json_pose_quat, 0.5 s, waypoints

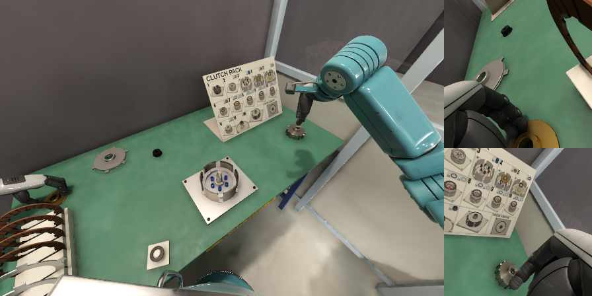R 557 -189 248, 4 -1 -100, 98 -17 4, 9, tips 15 30 125, 15 63 126, 6 44 74. L 326 626 18, 0 0 -100, -82 57 0, 42, tips 15 -18 125, 24 -75 125, 6 -75 125. Base. Camera 136 8 545, 67 7 -74, 10 -100 0
{"right": {"position": [0.557, -0.189, 0.248], "rotation": [0.018, 0.766, 0.643, 0.012], "gripper": 0.009, "thumb": [0.015, 0.030, 0.125], "index": [0.015, 0.063, 0.126], "middle": [0.006, 0.044, 0.074]}, "left": {"position": [0.326, 0.626, 0.018], "rotation": [0.000, 0.465, -0.885, -0.002], "gripper": 0.042, "thumb": [0.015, -0.018, 0.125], "index": [0.024, -0.075, 0.125], "middle": [0.006, -0.075, 0.125]}, "base": [0.000, 0.000, 0.000]}

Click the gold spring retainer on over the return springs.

{"right": {"position": [0.558, -0.190, 0.248], "rotation": [0.020, 0.766, 0.642, 0.013]}, "left": {"rotation": [0.001, 0.464, -0.886, 0.000], "gripper": 0.032, "thumb": [0.015, -0.024, 0.125], "index": [0.024, -0.070, 0.125], "middle": [0.006, -0.071, 0.125]}}
